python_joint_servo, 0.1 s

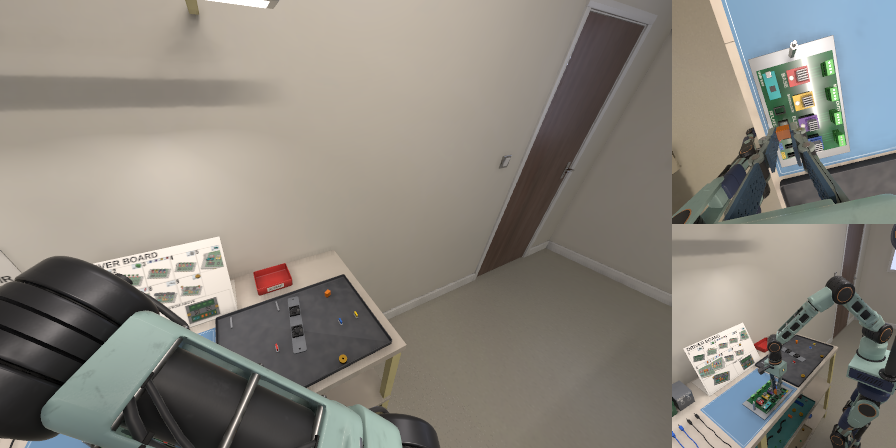R joints -60 44 -15 94 14 44 130, 377 406 79, 0 -1 -100, 100 -1 0, 21. Torso joints 440. Base. Camera 2 96 741, 78 -38 -51, -44 -90 0
arm.servo_j([-1.049, 0.772, -0.254, 1.640, 0.247, 0.761, 2.263])
arm.gripper.move(0.021)
torso.move(0.440)
base.move(0.000, 0.000, 0.000)

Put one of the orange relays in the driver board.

arm.servo_j([-1.046, 0.784, -0.250, 1.645, 0.253, 0.742, 2.259])
arm.gripper.move(0.000)
